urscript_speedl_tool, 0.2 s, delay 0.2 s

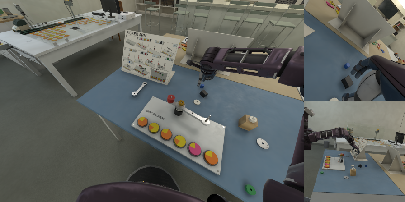R 269 366 435, 0 100 0, 64 0 77, 42, tips 13 12 104, 20 66 105, 5 67 105, -8 34 55, -18 33 50. Base. Camera 512, 0 78 63, 100 0 0

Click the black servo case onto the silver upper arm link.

speedl(in_tool([-0.037, 0.125, 0.129, 0.00, -0.04, 0.71]), a=5)
rq_move(122)
set_thumb([0.000, 0.000, 0.000])
set_index([0.000, 0.000, 0.000])
set_middle([0.000, 0.000, 0.000])
set_ring([0.000, 0.000, 0.000])
set_little([0.000, 0.000, 0.000])
set_base([0.000, 0.000, 0.00])
